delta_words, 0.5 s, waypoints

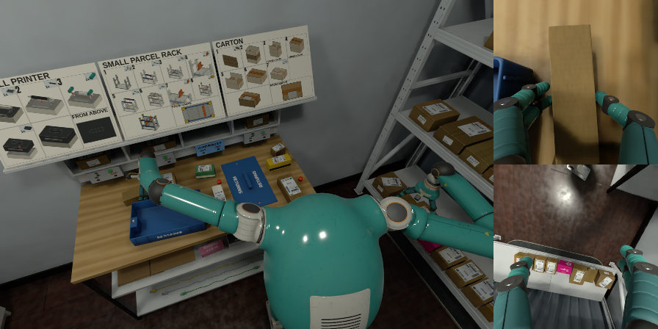R 717 1013 648, 0 100 0, -59 0 80, 126, tips 0 -75 146, 12 74 147, -12 74 147. L -554 1051 779, -36 93 -11, -28 0 96, 64, tips 0 38 145, 12 -46 147, -12 -41 146. Base. Camera 1084, -2 74 67, 100 3 0

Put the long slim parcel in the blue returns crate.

Ri500500500m500500500 L right 1 tipaway 0 close 7t500501500i500508500m500504500
